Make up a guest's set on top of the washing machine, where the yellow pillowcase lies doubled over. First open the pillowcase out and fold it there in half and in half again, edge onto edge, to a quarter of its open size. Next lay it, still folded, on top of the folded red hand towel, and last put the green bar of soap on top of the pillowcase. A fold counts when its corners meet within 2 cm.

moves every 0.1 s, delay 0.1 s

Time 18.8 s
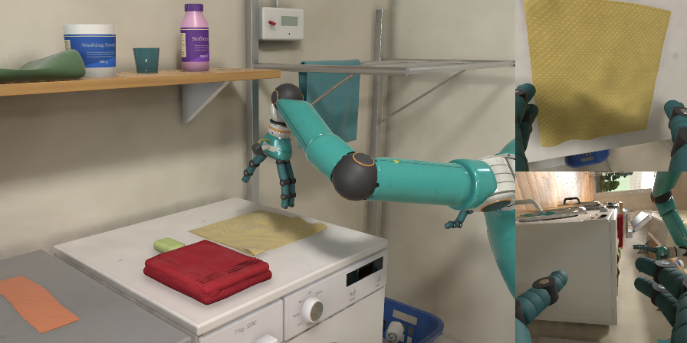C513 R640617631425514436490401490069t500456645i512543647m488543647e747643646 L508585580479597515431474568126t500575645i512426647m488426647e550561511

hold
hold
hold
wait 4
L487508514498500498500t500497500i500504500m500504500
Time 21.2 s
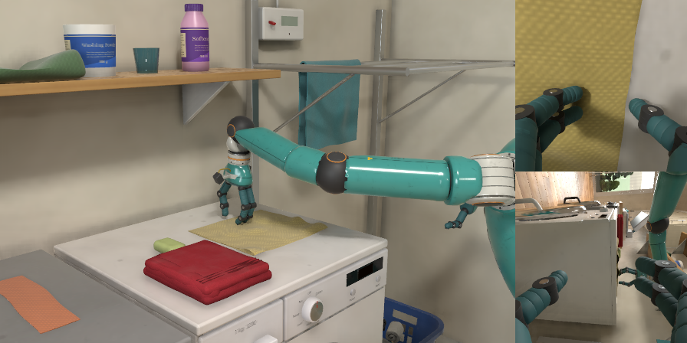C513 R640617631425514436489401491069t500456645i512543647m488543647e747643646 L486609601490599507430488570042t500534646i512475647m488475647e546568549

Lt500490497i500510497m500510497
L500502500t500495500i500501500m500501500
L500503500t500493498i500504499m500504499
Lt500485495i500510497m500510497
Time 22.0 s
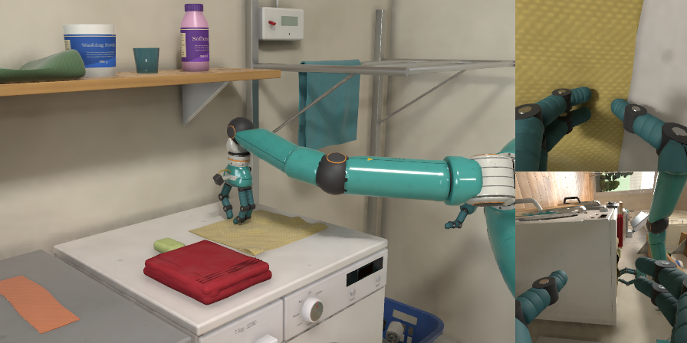C513 R640617631425514436489401491069t500456645i512543647m488543647e747643646 L486610601490599507430488570025t500522645i512479646m488480646e545569549

L500503500
L500504500t500501500m500497501
L500504500i500497501m500496501
hold
Lm500495501
Li500496501
L501504500
L506504498499500499500m500495502
L512503495498500497500i500496501m500495502
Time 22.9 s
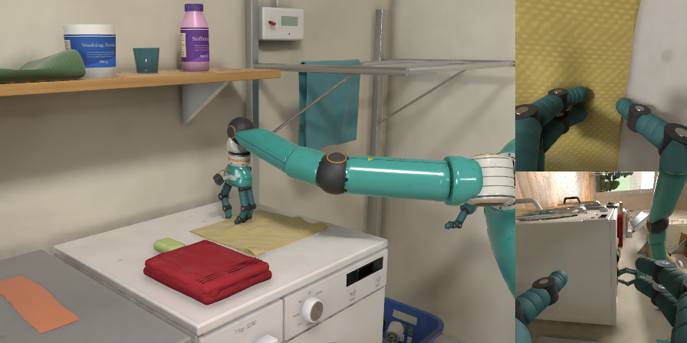C513 R640617631425514436490401491069t500456645i512543647m488543647e747643646 L486610601490599507430488570029t500524646i512478646m488478646e545569548

L514503494497500496500m500494502
L514504495497500497500i500496501
L515504495498500497500
L515504494498500496500
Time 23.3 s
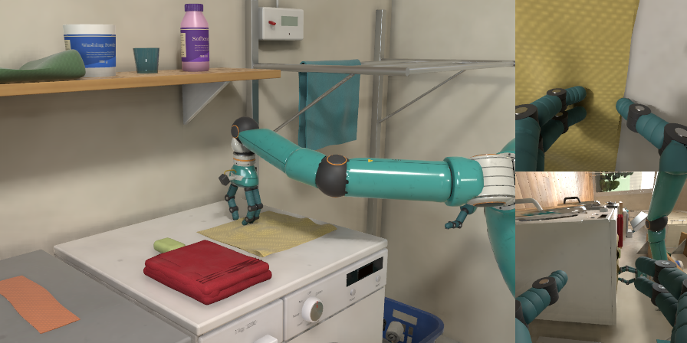C513 R640617632425514436490401491069t500456645i512543647m488543647e747643646 L492610599494600503430494571030t500524646i512476647m488477646e545570544

L515504494497500496500
L514504495497500497500
L509504496
Li500498501
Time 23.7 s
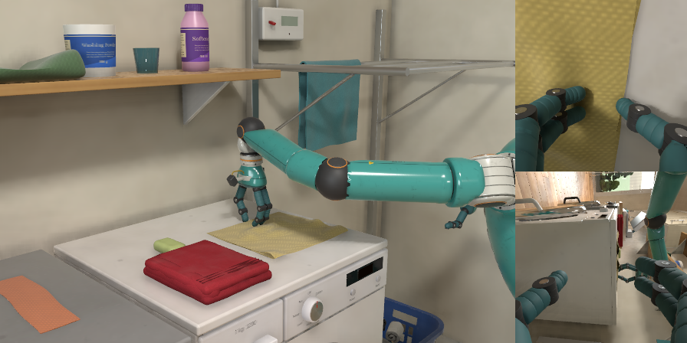C513 R640617632425514436490401491069t500456645i512543647m488543647e747643646 L498610597499600500429499571031t500524646i512476647m488476647e545570541

L501503500500500499500
Li500499501
Lm500497501
hold
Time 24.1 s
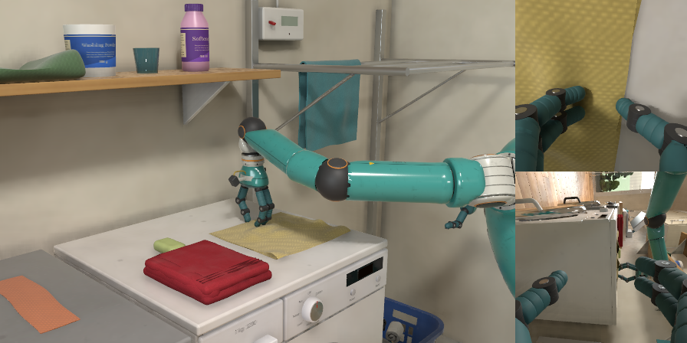C513 R640617631425514436490401491069t500456645i512543647m488543647e747643646 L499610597500600500429500571031t500524646i512476647m488476647e545570541

L500500500i500499500
L501496499t500504500i500496500m500494501
L505494496
L508494492i500498500m500499500e500494484
L506497493t500501500m500502499e500494487
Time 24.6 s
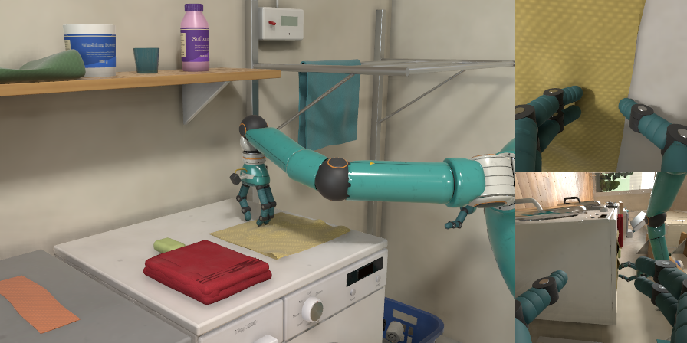C513 R640617632425514436490401491069t500456645i512543647m488543647e747642646 L501608595500600500429500571039t500528646i512473647m488471648e545569538

Li500501500e500496495
L500503501
L500506501
L500507500
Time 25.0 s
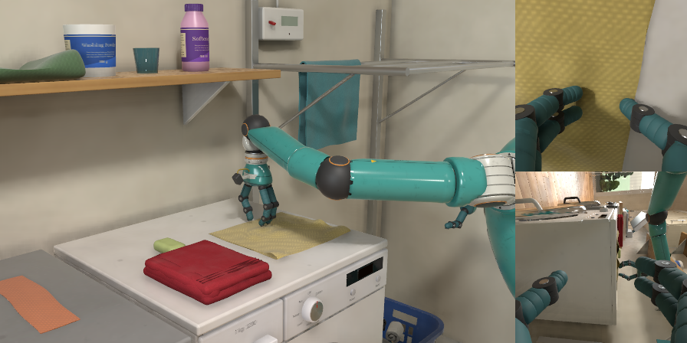C513 R640617632425514436489401491069t500456645i512543647m488543647e747642646 L501609595500600500429500571037t500528646i512473647m488473647e545569537

L500506500
L500504500
hold
Li500500499
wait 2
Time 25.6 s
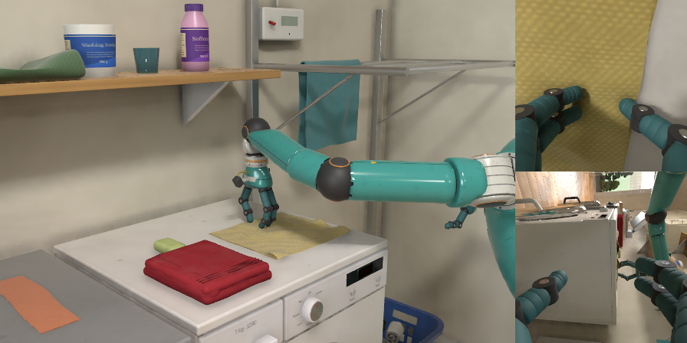C513 R640617631425514436490401491069t500456645i512543647m488543647e747642646 L501610595500600500429499571037t500527645i512474646m488473647e545569536

Lt500496500i500504500m500506500
hold
Lt500495500i500504500
Lt500496500i500504500m500506499
Lt500496500i500504500m500506499
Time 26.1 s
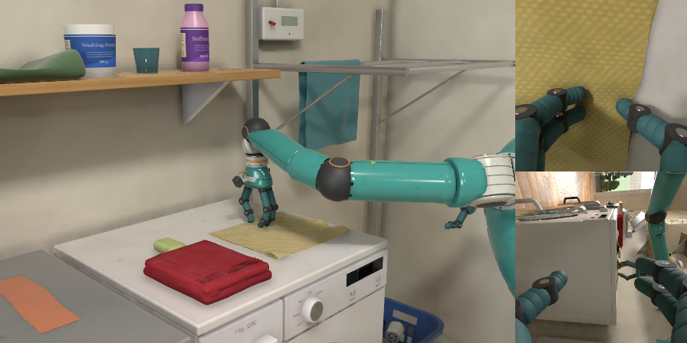C513 R640617631425514436490401491069t500456645i512543647m488543647e747642646 L501610595500600500429499571028t500523645i512478646m488478647e545569536

Lt500496500i500504500
Lt500496500i500504500m500505500
Lt500496500i500505500
Lt500496500i500505500m500504500
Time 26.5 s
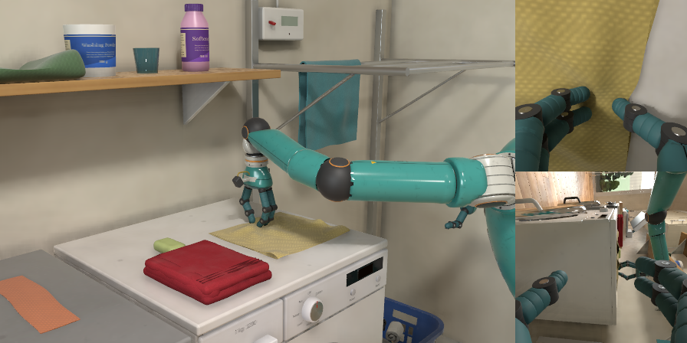C513 R640617631425514436490401491069t500456645i512543647m488543647e747642646 L501610595500600500429499571019t500519645i512482647m488484646e545569536

Lt500496500i500505500m500504500
Lt500496500i500506500m500504500
Lt500495500m500504500
Lt500495500i500506499m500504500
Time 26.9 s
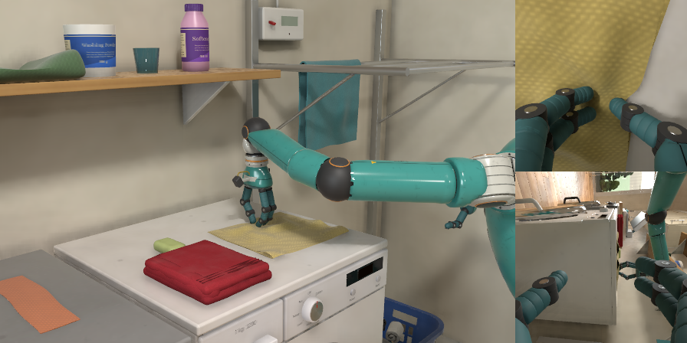C513 R640617631425514436490401491069t500456645i512543647m488543647e747642646 L501610595500600500429499571012t500516646i512485647m488489646e545569536

Lt500495500i500507499m500504500
Lt500499499m500504500
Li500506499m500505500
Li500507499m500505500
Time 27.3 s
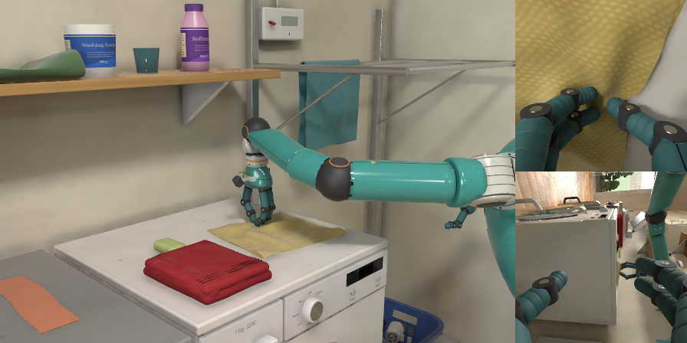C513 R640617631425514436490401491069t500456645i512543647m488543647e747642646 L501610595500600500429500571006t500515645i512489647m488493647e545569536

Lm500505500
Lt500501500i500502499m500505500
Lt500487495i500511495m500509495
Lt500475487i500520489m500517489
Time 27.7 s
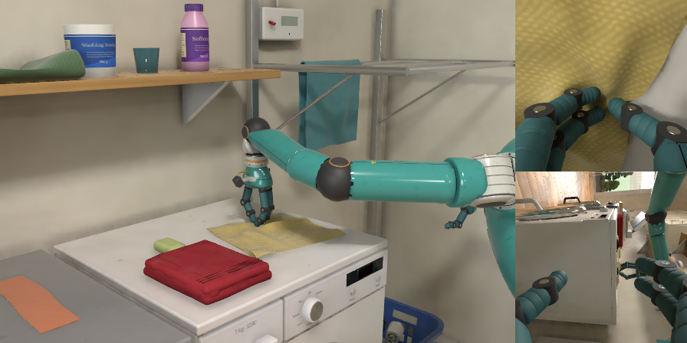C513 R640617631425514436490401491069t500456645i512543647m488543647e747642646 L501610594500600500429500571000t500514644i512492646m488500646e545569537

Lt500469481i500526485m500521485
Lt500475485i500520489m500519488
L500501500t500480487i500514492
Lt500480487i500515492m500517490
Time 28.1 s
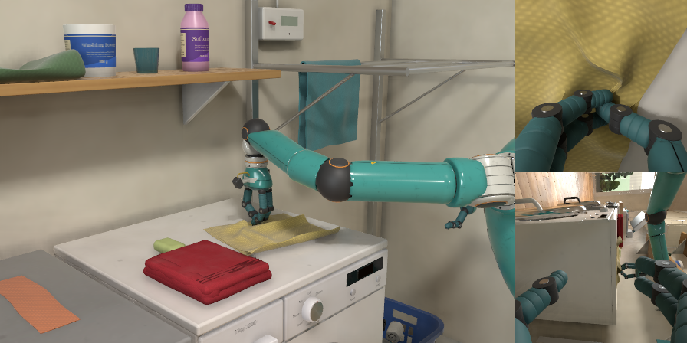C513 R640617631425514436489401491069t500456645i512543647m488543647e747642646 L501611595500600500429500571000t500503640i512503642m488504642e545569537

Li500515491
Lm500518490
Lt500479486m500518489
Li500515491
hold
L500499500
L500495499
L501490498
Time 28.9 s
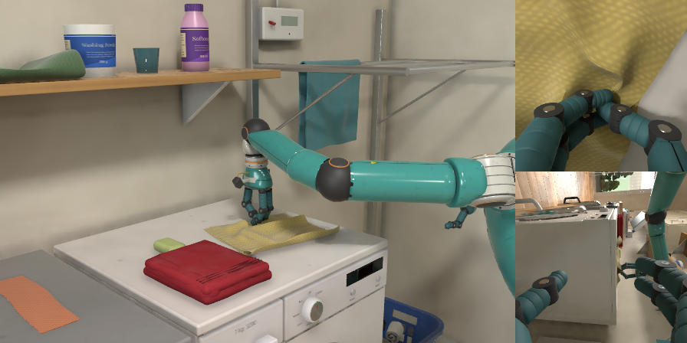C513 R640617632425514436489401491069t500456645i512543647m488543647e747642646 L501610594500600500429500571000t500503641i512503642m488506642e545569537

L502487498i500516490
L503485498
L503483497501500501500e501490493
L504482495502500502500e501486488
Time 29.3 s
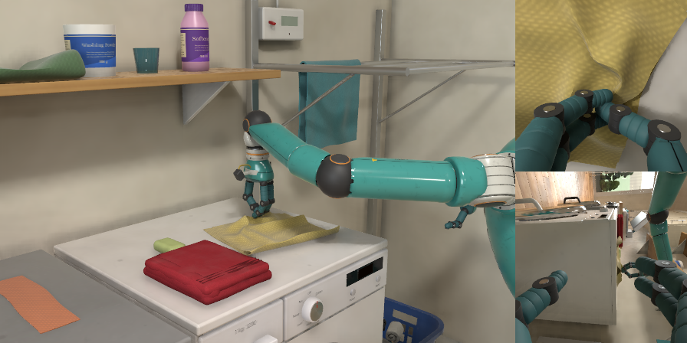C513 R640617632425514436489401491069t500456645i512543647m488543647e747642646 L502604593499600500429499571000t500503640i512503643m488506642e545566535

L505480494503500503500
L505481495
L503489497501500501500
hold
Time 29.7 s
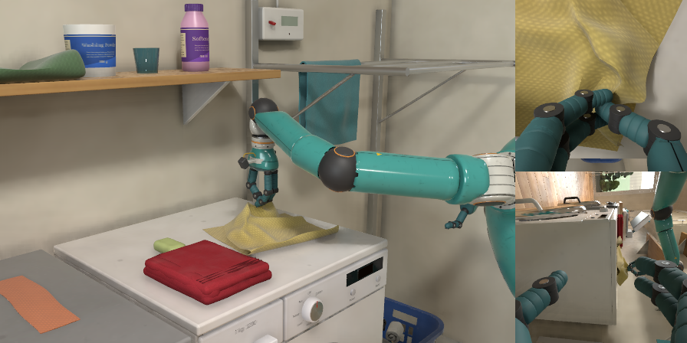C513 R640617632425514436489401491069t500456645i512543647m488543647e747642645 L504597591496600503429495571000t500503640i512503643m488506642e546562531

hold
hold
hold
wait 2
L508486492502500501500
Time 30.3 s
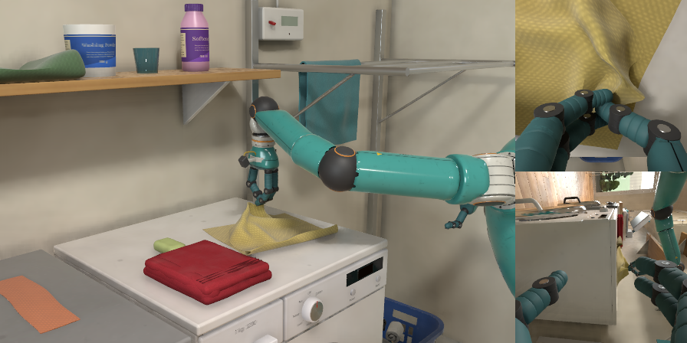C513 R640617631425514436489401491069t500456645i512543647m488543647e747642645 L504597591496600503429495571000t500503640i512503643m488506642e546562531

L516471483503500503500
L520465477504500504500
L522467477504500503500
L523470476503500502500
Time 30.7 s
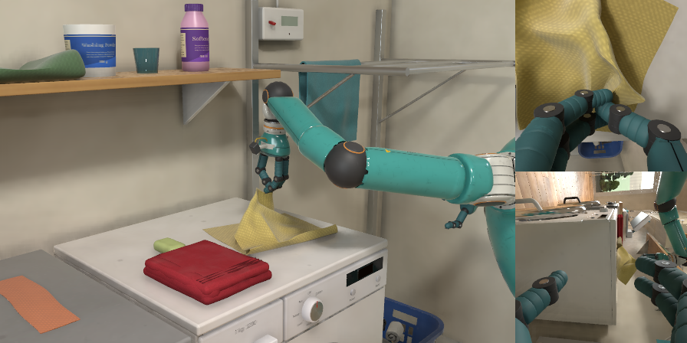C513 R640617631425514436490401491069t500456645i512543647m488543647e747642645 L513583583491599509430487570000t500503640i512503643m488506642e549556518

L524473474502500501500
L527475472501500501500
L529478470501500501500
L530482468
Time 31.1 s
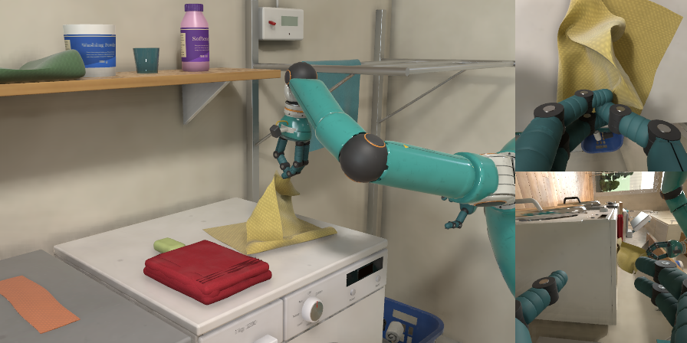C513 R640617632425514436489401491069t500456645i512543647m488543647e747642645 L524573571488599511430484570000t500503640i512503643m488506643e556549504

L531487468
L531493468498500497500e527485468
L531499467496500495500e526488472
L531505467494500494500e527489474
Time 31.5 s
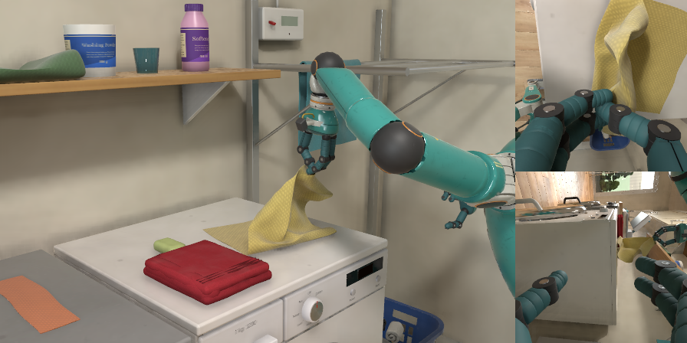C513 R640617631425514436489401491069t500456645i512543647m488543647e747643646 L539570557491599508430488570000t500503640i512503643m488506643e568542489

L530510468493500493500
L529516470491500491500
L528521471490500490500
L525525474490500489500
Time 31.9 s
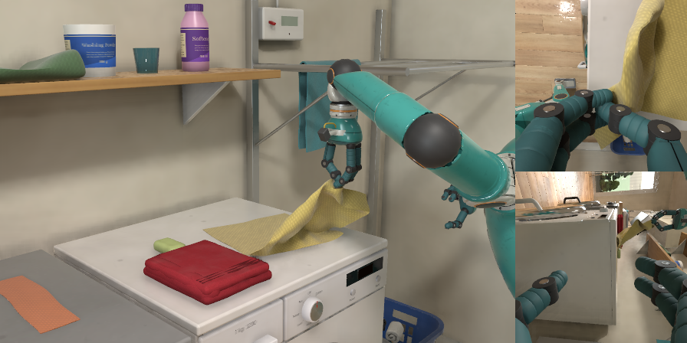C513 R640617631425514436490401491069t500456645i512543647m488543647e747643646 L552576544503600496429505570000t500503640i512503643m488506642e579538481

L523527476489500489500
L520529479489500490500
L518532481490500490500e504499497
L515533484491500490500t500480487m500516490e499501500
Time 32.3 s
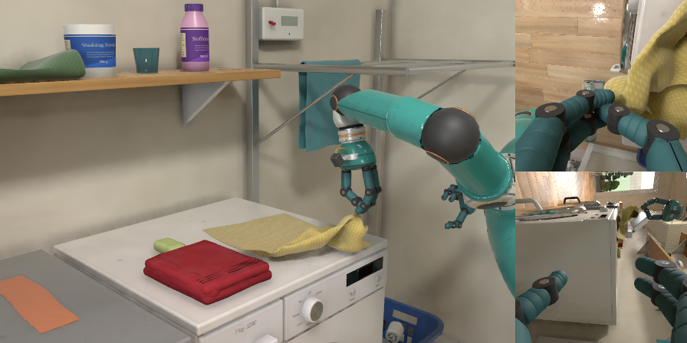C513 R640617632425514436490401491069t500456645i512543647m488543647e747643646 L562589534519596481431527568000t500501640i512505642m488507642e584536478

L513535486491500491500e494501504
L512536487490500491500
L511533488491501492500i500515491m500514490
L507520493495500495500
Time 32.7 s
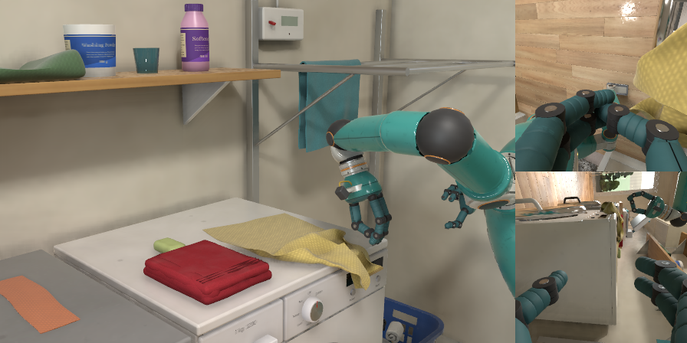C513 R640617632425514436489401491069t500456645i512543647m488543647e747642646 L568604528532589468437545563000t500501640i512505642m488507642e580536481

hold
L500500500500500500500t500485490i500512493m500510493
Lt500490494i500507496m500505496
Lt500496498i500502499m500501499
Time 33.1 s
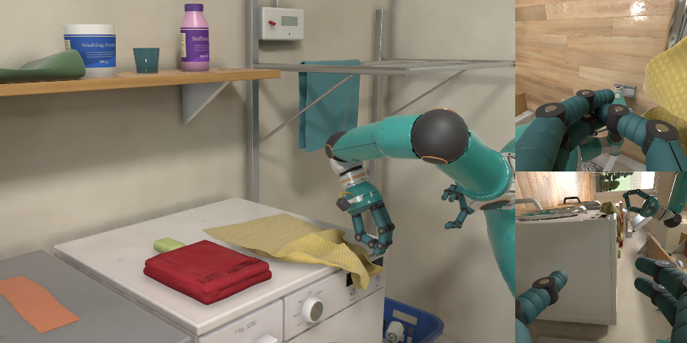C513 R640617631425514436489401491069t500456645i512543647m488543647e747642646 L569605527533588467438547562000t500501640i512504642m488505642e579536481

Lt500502500i500498501m500497501
Lt500508503i500494504m500493504
Lt500508503i500493503m500493504
Lt500508503m500493504
hold
Lt500508502m500493502
L499498500500501500500t500509503i500493503m500492503
L496490503504507501500t500511503i500489504m500487504
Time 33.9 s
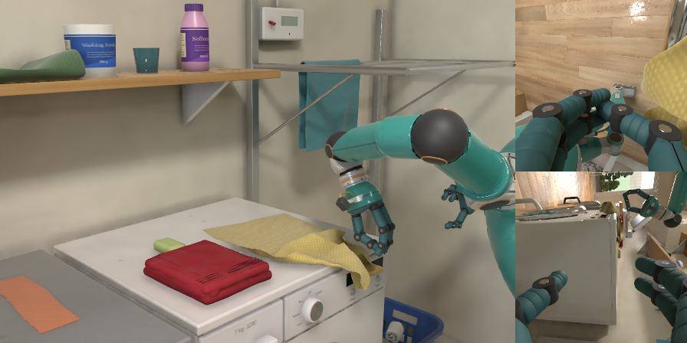C513 R640617631425514436489401491069t500456645i512543647m488543647e747642646 L569605527533588467438547563000t500504640i512501644m488503644e580536481

L492481507508513501500t500513503i500485504m500483504
L491477509510515501500t500522503i500475503m500472504
L490477509510514501500t500508502i500489501m500488501
L488478510510514501500t500510501i500487500m500487500
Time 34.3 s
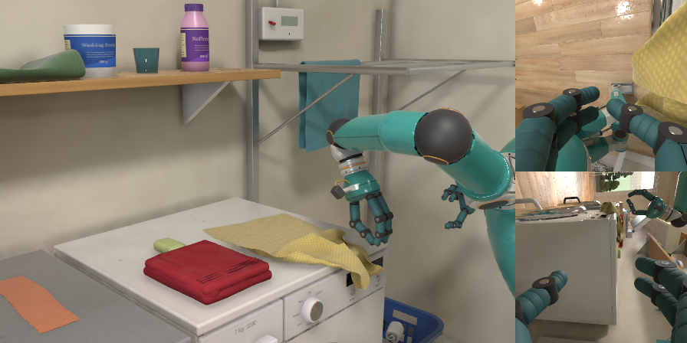C513 R640617631425514436489401491069t500456645i512543647m488543647e747642646 L565597530526592472450538578021t500521644i512483648m488483648e581536479

L487479512510515501500t500506501
L486482514509516502500t500513501i500486500m500486500
L484486516509516502500t500505500i500495499m500495499
L481490518507516502500t500510500i500490499m500490499
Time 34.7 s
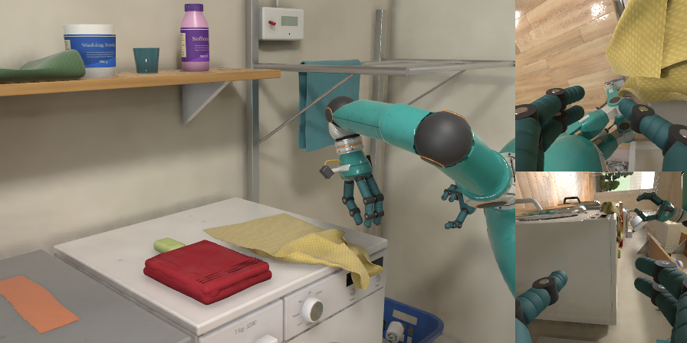C513 R640617631425514436489401491069t500456645i512543647m488543647e747642646 L559589536518597481468524592043t500531645i512471648m488471648e579538480

L479493520506516502500t500504500i500495499m500496499
L477495524506516503500t500511501i500488500m500488500
L475496526506517503500t500504500i500495500m500495500
L475496526506517503500t500510500i500489500m500489500
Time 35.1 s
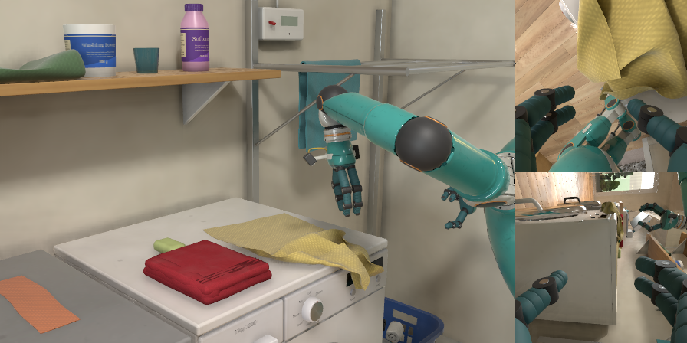C513 R640617631425514436489401491069t500456645i512543647m488543647e747642646 L549586545510599487491514599060t500539645i512462647m488462647e570542487

L474496526506516502500t500504500i500496500m500496500
L474497527506516503500t500508500i500492499m500492499
L473499528506517503500t500504500i500496499m500496499
L473501528506517503500t500506500i500494500m500494500
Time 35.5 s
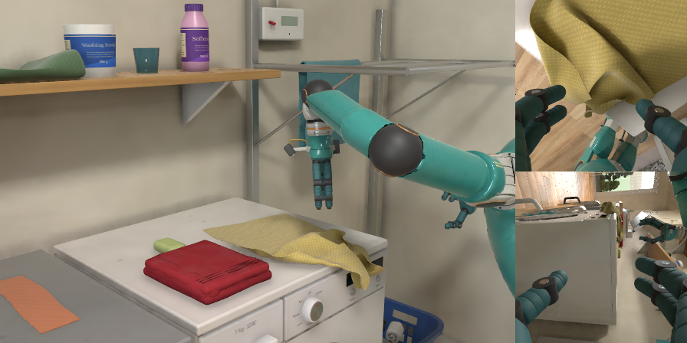C513 R640617631425514436489401491069t500456645i512543647m488543647e747642646 L537584557504600493516506599076t500547645i512454647m488454647e561547496

L473503528506517503500
L473506527504517502500
L473510527502517501500e484510529
L474514528500517500500e485511531
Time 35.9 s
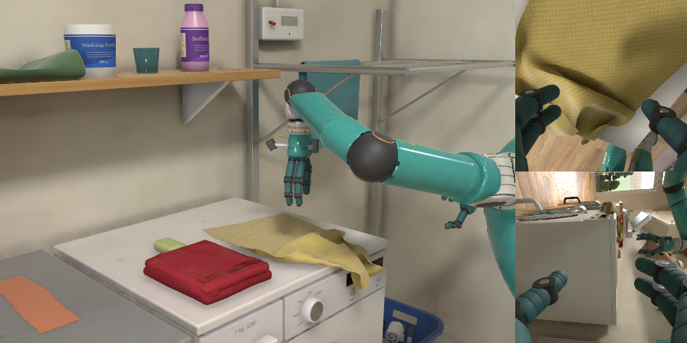C513 R640617631425514436489401491069t500456645i512543647m488543647e747643646 L525586569501600500541500591084t500551645i512450647m488450647e553552507

L474516528500518500500e486511533
L473518528500518500500
L472518529501518501500
L472519530501518501500
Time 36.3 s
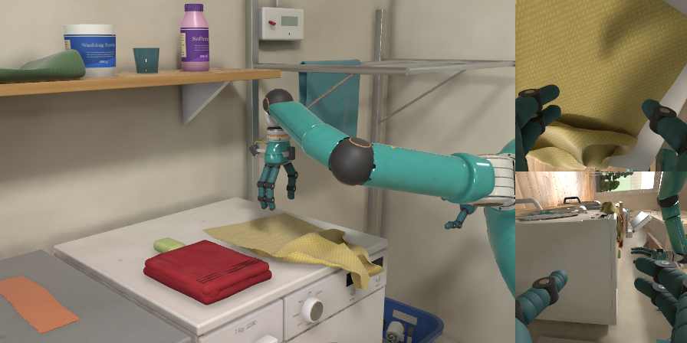C513 R640617631425514436489401491069t500456645i512543647m488543647e747643646 L513593581501600500564500577084t500551645i512450647m488450647e548557522

L473520529500518501500
L476520526500516501500
L479521523500514500500
L487522513500508500500
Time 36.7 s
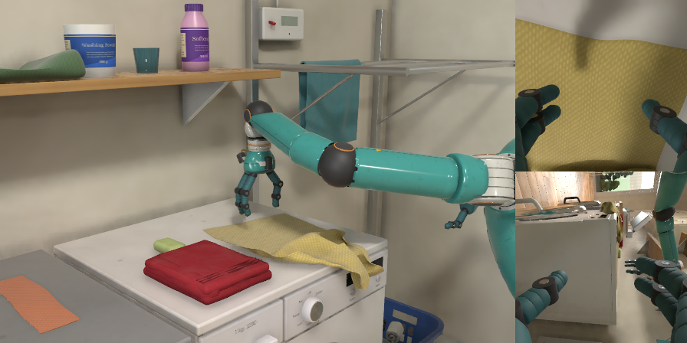C513 R640617632425514436489401491069t500456645i512543647m488543647e747643646 L501602593501600500581500559084t500551645i512450647m488450647e545562538

L494522506
L498518501
L500513500
L500507500
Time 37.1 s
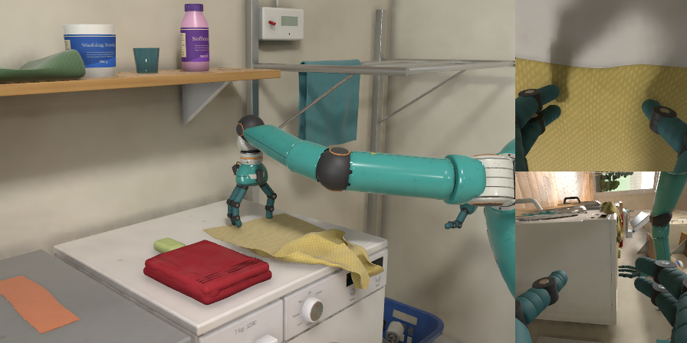C513 R640617631425514436489401491069t500456645i512543647m488543647e747643646 L498610596501600499584500555084t500551645i512450647m488450647e545565539

hold
hold
L502502497
L512502488500496500500
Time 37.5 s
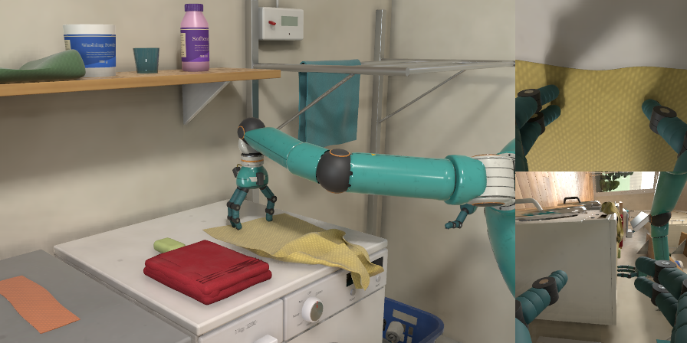C513 R640617631425514436490401491069t500456645i512543647m488543647e747643646 L498611596499600500584501555084t500551645i512450647m488450647e545565538

L522502477500491500500
L528502471501489499500
L529502470500489499500i500501500
L530502470500490499500
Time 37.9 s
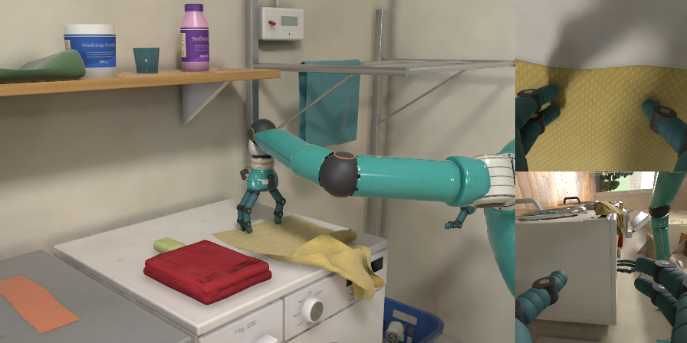C513 R640617631425514436490401491069t500456645i512543647m488543647e747643646 L508611586499600500577501564085t500551645i512449647m488449647e547563521

L530502471500493499500
L529501471500496498500i500501500
L529501471
L529501471
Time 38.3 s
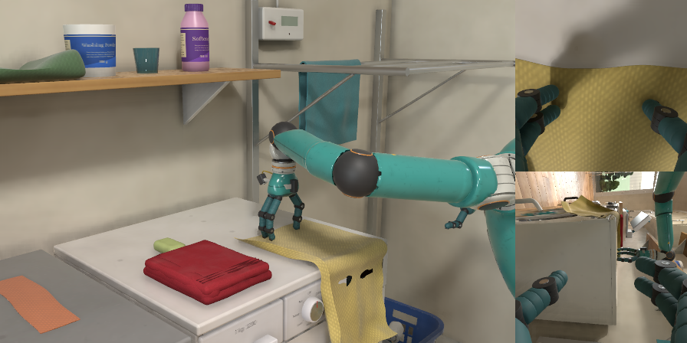C513 R640617631425514436490401491069t500456645i512543647m488543647e747643646 L521611574499600500571500571085t500552645i512450646m488449647e553557505

L529501470
L529501470500500499500
L528501473
L518501483
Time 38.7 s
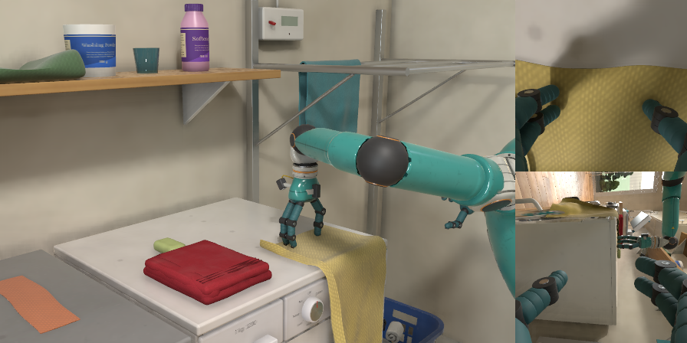C513 R640617631425514436490401491069t500456645i512543647m488543647e747643646 L534611562499600500571501571085t500552645i512450646m488449647e564546492

Lm500501499
hold
hold
L500501500
